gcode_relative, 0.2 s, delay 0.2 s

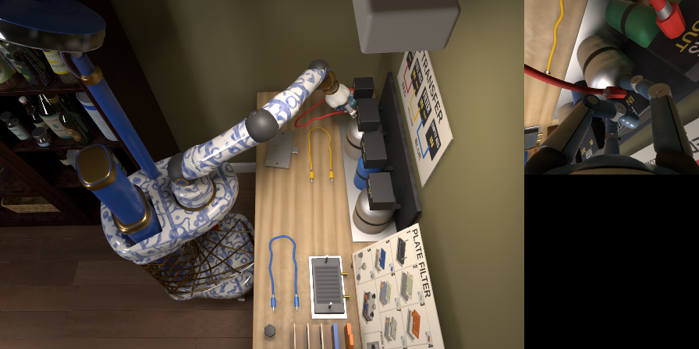R 708 -1 984, 45 -22 -87, 78 -39 50, 34, tips 0 29 102, 20 11 146, -20 12 147. Base. Camera 88 -752 2154, 15 48 -86, 90 -42 -7

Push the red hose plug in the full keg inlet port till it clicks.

G91 G1 X-9.8 Y5.6 Z0.2 A0.6 B2.0 C0.5 S33.2
